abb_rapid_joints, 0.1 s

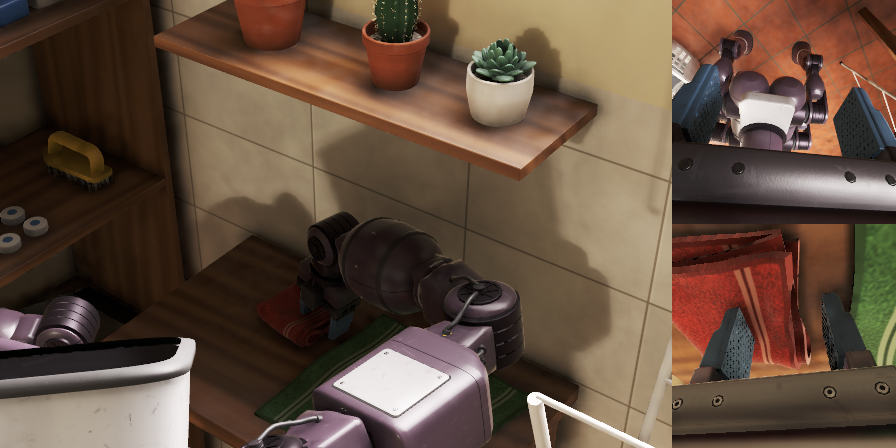R joints 99 77 -72 85 91 -68 85, 804 -347 831, 15 11 -98, -79 -58 -19, 57. L joints 94 36 -49 126 78 -115 101, 530 6 902, 0 0 -100, 0 -100 0, 94. Torso joints 93. Camera -579 -221 1988, 81 -9 -57, -12 -99 -2
T_ROB_R: MoveAbsJ [99.1,76.8,-71.8,85.2,91.2,-68.1,85.4], vmax, fine, tool0;
T_ROB_R: g_MoveTo 57.2;
T_ROB_L: MoveAbsJ [93.6,36.3,-49.1,125.8,78.4,-115.4,101.3], vmax, fine, tool0;
T_ROB_L: g_MoveTo 94.0;
Set_torso [93.2];

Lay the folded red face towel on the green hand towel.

T_ROB_R: MoveAbsJ [97.8,76.0,-71.9,84.6,90.4,-66.7,85.3], vmax, fine, tool0;
T_ROB_L: MoveAbsJ [93.6,36.3,-49.1,125.7,78.4,-115.4,101.2], vmax, fine, tool0;
